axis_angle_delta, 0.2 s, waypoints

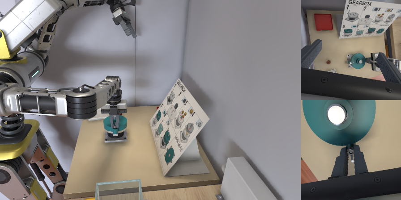R 424 -24 106, 0 0 -100, 100 -5 0, 13. L 519 241 475, 45 -36 -81, -32 -92 24, 110. Base. Camera 455 -898 655, 13 89 -43, 99 -14 3

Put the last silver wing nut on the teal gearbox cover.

right rotation: -0.02 -0.02 1.00 0.1; gripper: 0.0
left position: 0.0 0.0 0.0
base: 0.0 0.0 0.0
